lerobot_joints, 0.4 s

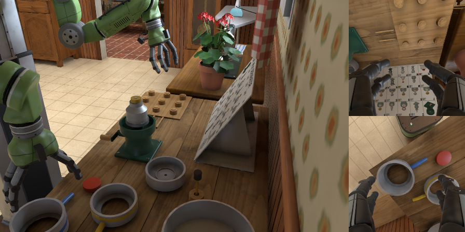R joints 17 2 9 91 135 128 48, 445 -305 114, 0 1 -100, 36 93 1, 126, tips 19 -73 146, 18 73 147, -18 73 146, -18 -73 146. L joints 28 4 -12 128 55 -127 -69, 438 341 206, 34 0 -94, 0 100 0, 69, tips 19 43 146, 18 -43 146, -18 -43 146, -18 42 146. Torso joints 824. Base. Camera 924 -623 574, -37 79 -48, 90 43 1
{"right_j1.pos": 16.9, "right_j2.pos": 2.1, "right_j3.pos": 9.0, "right_j4.pos": 91.1, "right_j5.pos": 134.8, "right_j6.pos": 128.2, "right_j7.pos": 48.4, "right_grip.pos": 100, "right_thumb_x.pos": 18.7, "right_thumb_y.pos": -72.7, "right_thumb_z.pos": 146.3, "right_index_x.pos": 18.4, "right_index_y.pos": 72.7, "right_index_z.pos": 146.8, "right_middle_x.pos": -18.4, "right_middle_y.pos": 73.1, "right_middle_z.pos": 146.3, "right_ring_x.pos": -18.4, "right_ring_y.pos": -72.9, "right_ring_z.pos": 146.2, "left_j1.pos": 28.0, "left_j2.pos": 4.0, "left_j3.pos": -12.0, "left_j4.pos": 127.7, "left_j5.pos": 54.8, "left_j6.pos": -127.4, "left_j7.pos": -69.4, "left_grip.pos": 55, "left_thumb_x.pos": 18.6, "left_thumb_y.pos": 42.6, "left_thumb_z.pos": 146.1, "left_index_x.pos": 18.4, "left_index_y.pos": -42.8, "left_index_z.pos": 146.3, "left_middle_x.pos": -18.4, "left_middle_y.pos": -42.8, "left_middle_z.pos": 146.3, "left_ring_x.pos": -18.4, "left_ring_y.pos": 42.4, "left_ring_z.pos": 146.3, "t1.pos": 824.3, "forward.pos": 0.0, "left.pos": 0.0, "turn_left.pos": 0.0}

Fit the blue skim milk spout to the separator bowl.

{"right_j1.pos": 22.0, "right_j2.pos": 5.4, "right_j3.pos": 4.7, "right_j4.pos": 85.1, "right_j5.pos": 141.3, "right_j6.pos": 116.3, "right_j7.pos": 50.3, "right_grip.pos": 100, "right_thumb_x.pos": 18.7, "right_thumb_y.pos": -72.7, "right_thumb_z.pos": 146.2, "right_index_x.pos": 18.4, "right_index_y.pos": 73.5, "right_index_z.pos": 146.1, "right_middle_x.pos": -18.4, "right_middle_y.pos": 73.5, "right_middle_z.pos": 146.2, "right_ring_x.pos": -18.4, "right_ring_y.pos": -72.9, "right_ring_z.pos": 146.1, "left_j1.pos": 28.0, "left_j2.pos": 4.0, "left_j3.pos": -12.0, "left_j4.pos": 127.7, "left_j5.pos": 54.8, "left_j6.pos": -127.4, "left_j7.pos": -69.5, "left_grip.pos": 56, "left_thumb_x.pos": 18.6, "left_thumb_y.pos": 42.8, "left_thumb_z.pos": 146.1, "left_index_x.pos": 18.4, "left_index_y.pos": -43.4, "left_index_z.pos": 146.3, "left_middle_x.pos": -18.4, "left_middle_y.pos": -43.1, "left_middle_z.pos": 146.3, "left_ring_x.pos": -18.4, "left_ring_y.pos": 42.7, "left_ring_z.pos": 146.3, "t1.pos": 824.3, "forward.pos": 0.0, "left.pos": 0.2, "turn_left.pos": 0.0}
